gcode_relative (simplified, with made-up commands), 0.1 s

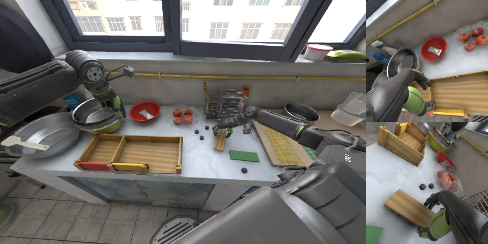R 422 -443 33, 2 0 -100, 71 70 1, 51, tips 15 13 124, 24 79 126, 6 79 125, -10 42 56, -22 42 51. L 539 39 270, -31 1 -95, -95 5 31, 34, tips 15 -22 125, 24 -71 126, 6 -71 125, -10 -40 66, -21 -39 59. Base. Head -25 45. Camera 97 -37 614, 64 -30 -71, -42 -91 0

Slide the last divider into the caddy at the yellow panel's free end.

T1 G91 G1 X0.2 Y2.4 Z2.8 A0.0 B0.0 C0.0 S36.2
T2 G91 G1 X0.0 Y0.0 Z0.0 A0.0 B0.0 C0.0 S34.5
